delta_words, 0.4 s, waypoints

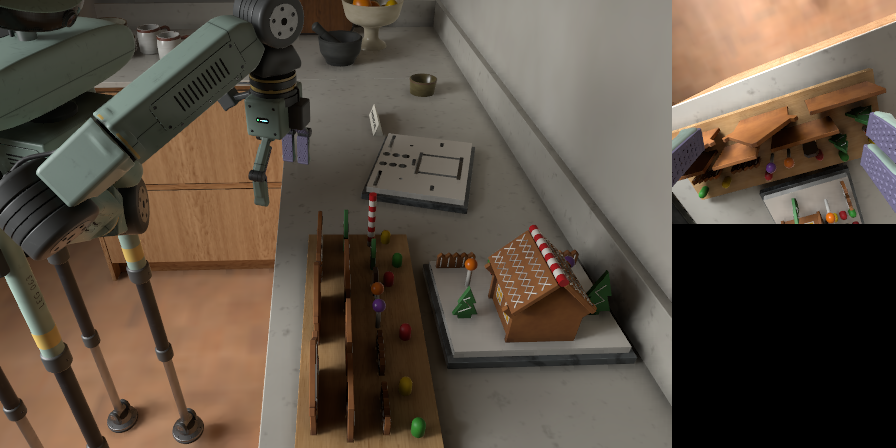R -85 431 705, 0 100 0, 32 0 95, 120. Base. Camera 682, 0 59 81, 100 0 0

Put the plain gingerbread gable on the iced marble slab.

R right 1 tipaway 0 B521574452
